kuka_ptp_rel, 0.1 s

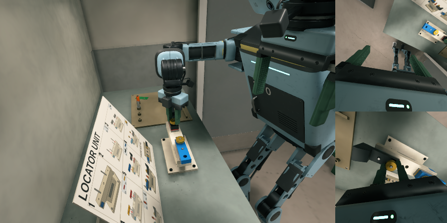R joints 112 29 -85 101 -91 95 -135, 485 -105 980, 0 -1 -100, -46 89 -1, 29. L joints 149 51 -89 97 118 -115 52, 432 292 1239, 0 0 -100, 0 -100 0, 110. Torso joints 434. Base. Camera 721 501 1407, -28 -81 -51, -93 36 -5

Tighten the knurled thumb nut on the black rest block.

R: PTP_REL {A1 -0.03, A2 0.03, A3 0.03, A4 0.00, A5 0.01, A6 -0.01, A7 0.86}
R: GRIP(0.0)
